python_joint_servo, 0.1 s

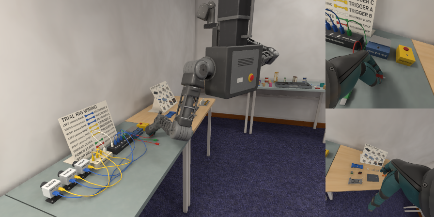R joints 111 89 -73 130 -89 91 -140, 399 -352 552, 0 0 -100, 100 0 0, 96, tips 15 -12 123, 21 106 124, 4 106 125, -13 107 122. L joints -7 23 -19 99 -9 -47 107, 514 234 27, 46 -49 -74, -55 -81 20, 0, tips 6 -36 123, 16 -56 126, 6 -45 63, -10 -43 56. Torso joints 496. Base. Camera -694 1004 681, 77 -56 -30, -60 -80 -4
right.servo_j([1.944, 1.555, -1.280, 2.262, -1.562, 1.587, -2.435])
right.gripper.move(0.096)
right.move_thumb(0.015, -0.012, 0.123)
right.move_index(0.021, 0.106, 0.124)
right.move_middle(0.004, 0.106, 0.125)
right.move_ring(-0.013, 0.107, 0.122)
left.servo_j([-0.127, 0.398, -0.332, 1.733, -0.151, -0.827, 1.867])
left.gripper.move(0.000)
left.move_thumb(0.006, -0.036, 0.123)
left.move_index(0.016, -0.056, 0.126)
left.move_middle(0.006, -0.045, 0.063)
left.move_ring(-0.010, -0.043, 0.056)
torso.move(0.496)
base.move(0.000, 0.000, 0.000)

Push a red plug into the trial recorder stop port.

left.servo_j([-0.127, 0.399, -0.332, 1.733, -0.150, -0.828, 1.867])
left.move_thumb(0.011, -0.046, 0.121)
left.move_index(0.018, -0.046, 0.123)
left.move_ring(-0.010, -0.042, 0.056)
